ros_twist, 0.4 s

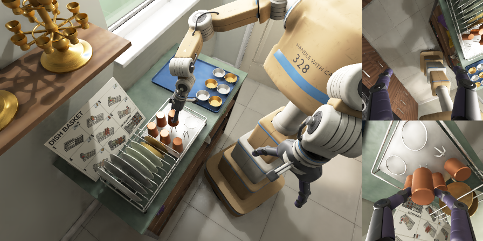R 469 -316 1004, 21 -11 -97, 45 89 0, 41, tips 0 -29 145, 0 29 146. L 441 173 1338, 0 0 -100, 0 -100 0, 126, tips 0 75 146, 0 -74 147. Base. Camera 728 180 1848, -28 -45 -85, -86 52 1

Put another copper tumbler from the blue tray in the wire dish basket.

right_twist: {linear: {x: 0.004, y: 0.002, z: -0.015}, angular: {x: 0.00, y: 0.00, z: 0.00}}
right_gripper: {position: 0.026}
right_thumb: {thumb_x: 0.000, thumb_y: 0.000, thumb_z: 0.000}
right_index: {index_x: 0.000, index_y: 0.000, index_z: 0.000}
left_twist: {linear: {x: -0.002, y: -0.002, z: 0.001}, angular: {x: 0.00, y: 0.00, z: 0.00}}
left_gripper: {position: 0.126}
left_thumb: {thumb_x: 0.000, thumb_y: 0.000, thumb_z: 0.000}
left_index: {index_x: 0.000, index_y: 0.000, index_z: 0.000}
cmd_vel: {linear: {x: 0.000, y: 0.000}, angular: {z: 0.000}}
